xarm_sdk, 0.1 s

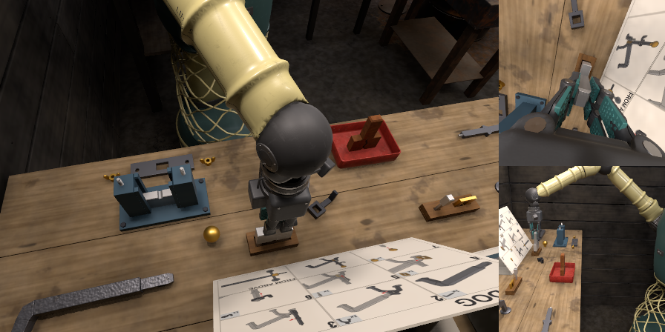R 883 -261 115, -1 0 -100, 97 -24 -1, 18. Base. Camera 1058 -406 629, -48 25 -84, 43 90 1
arm.set_servo_cartesian([883.0, -260.9, 115.0, -179.6, -0.1, 76.1])
arm.set_gripper_position(135)
base.move(0.0, 0.0, 0.0)

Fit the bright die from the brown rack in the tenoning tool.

arm.set_servo_cartesian([879.7, -263.4, 158.8, -179.9, -0.1, 76.1])
arm.set_gripper_position(0)
base.move(-0.1, 0.0, 0.0)
